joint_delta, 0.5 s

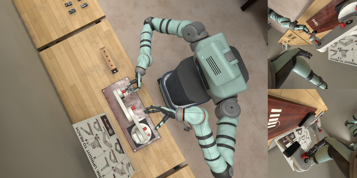R joints 49 52 -35 126 24 -30 -37, 572 -66 960, 98 18 1, -18 98 0, 0, tips 11 35 103, 18 41 105, 4 43 105. L joints 109 79 -48 134 86 -83 -25, 518 135 1176, 99 15 0, -13 84 53, 81, tips 13 11 103, 18 -89 104, 3 -90 105. Torso joints 141. Base. Camera 591 94 2055, -5 -14 -99, -94 34 0

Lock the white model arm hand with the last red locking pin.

R505499497491501506498500t501502500i500498499m500499499 Lt500500500i500501500m500500500 B500500500
